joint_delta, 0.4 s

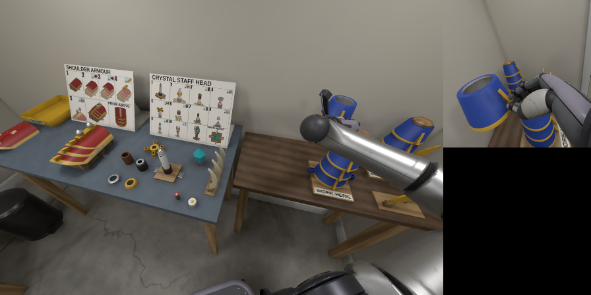R joints 170 82 11 114 29 102 -8, 451 -512 295, 72 -56 -42, -62 -78 -2, 1, tips 13 31 104, 20 45 105, 5 45 105, -8 36 47. Torso joints 712. Base. Head -15 46. Camera 128 -23 626, 67 -18 -72, -26 -97 0

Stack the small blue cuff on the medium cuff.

R418767749575302523236499t506536477i494478488m498481488r500500500 T502 B500500500
